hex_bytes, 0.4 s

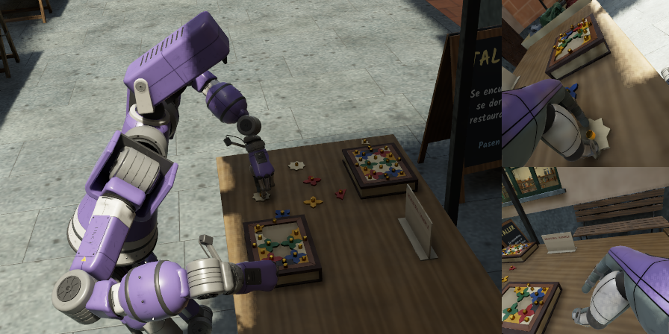R -58 923 1070, -2 71 71, 100 0 2, 15, tips 15 26 124, 15 68 125, 6 44 74, -10 40 66. L -62 1113 1695, 0 100 0, -36 0 93, 13, tips 15 -27 125, 15 -66 126, 6 -43 74, -10 -40 66. Base. Camera 1135, -4 51 86, 100 9 0

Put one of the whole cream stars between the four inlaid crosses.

800800800800800800D9A8008008008008008008008008008008008008047FA805800800800E587FE7CC80080182A800800800800800800800800800800
